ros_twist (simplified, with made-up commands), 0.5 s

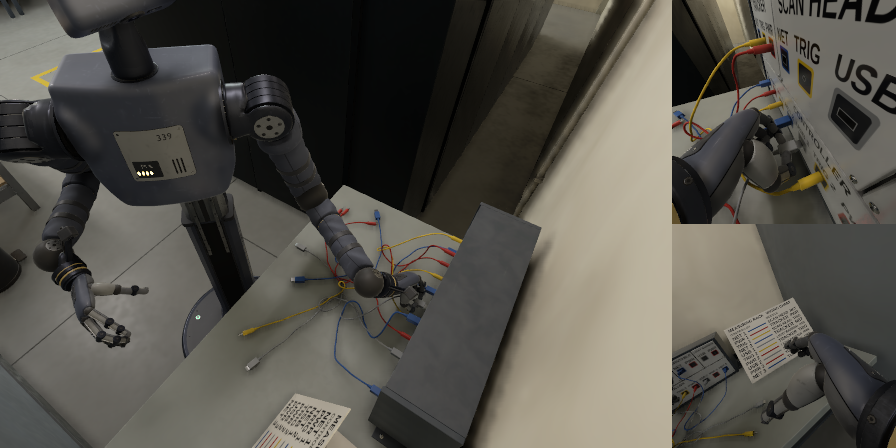R 315 -115 242, 22 86 -46, 97 -14 20, 96, tips 15 -12 123, 21 106 124, 4 106 125, -13 107 122, -28 104 102. L 337 565 55, 35 38 -86, 67 -74 -5, 5, tips 19 -32 107, 18 -59 109, 6 -45 63, -10 -43 56, -22 -42 51. Base. Camera 749 209 979, -62 16 -77, 22 98 3

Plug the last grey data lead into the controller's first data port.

right_twist: {linear: {x: 0.000, y: 0.000, z: 0.000}, angular: {x: 0.00, y: 0.00, z: 0.00}}
right_gripper: {position: 0.096}
right_thumb: {thumb_x: 0.000, thumb_y: 0.000, thumb_z: 0.000}
right_index: {index_x: 0.000, index_y: 0.000, index_z: 0.000}
right_middle: {middle_x: 0.000, middle_y: 0.000, middle_z: 0.000}
right_ring: {ring_x: 0.000, ring_y: 0.000, ring_z: 0.000}
right_little: {little_x: 0.000, little_y: 0.000, little_z: 0.000}
left_twist: {linear: {x: 0.011, y: 0.012, z: 0.000}, angular: {x: 0.01, y: -0.01, z: 0.00}}
left_gripper: {position: 0.000}
left_thumb: {thumb_x: 0.000, thumb_y: 0.000, thumb_z: 0.000}
left_index: {index_x: 0.000, index_y: 0.000, index_z: 0.000}
left_middle: {middle_x: 0.000, middle_y: 0.000, middle_z: 0.000}
left_ring: {ring_x: 0.000, ring_y: 0.000, ring_z: 0.000}
left_little: {little_x: 0.000, little_y: 0.000, little_z: 0.000}
cmd_vel: {linear: {x: 0.000, y: 0.000}, angular: {z: 0.002}}
